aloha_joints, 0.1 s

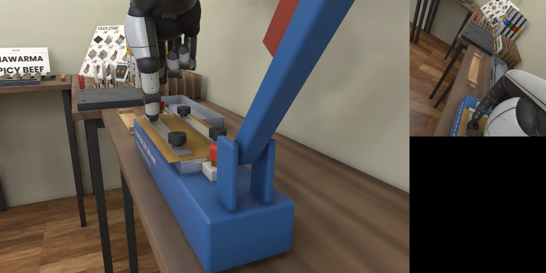R joints 20 5 90 1 110 -135, 521 -26 102, 0 0 -100, 21 98 0, 7, tips 22 46 177, 22 86 178, 9 62 105, -14 57 94, -30 55 84. Torso joints 204. Base. Camera 411 -507 205, 37 88 -31, 92 -39 0
[0.342, 0.086, 1.579, 0.020, 1.920, -2.352, 0.05, 0.022, 0.046, 0.177, 0.022, 0.086, 0.178, 0.009, 0.062, 0.105, -0.014, 0.057, 0.094, -0.030, 0.055, 0.084, 0.204, 0.000, 0.000, 0.000]

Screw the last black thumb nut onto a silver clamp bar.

[0.355, 0.003, 1.674, 0.116, 1.739, -2.111, 0.00, 0.022, 0.055, 0.174, 0.023, 0.079, 0.176, 0.009, 0.062, 0.101, -0.014, 0.057, 0.090, -0.029, 0.056, 0.081, 0.204, 0.000, 0.000, 0.000]
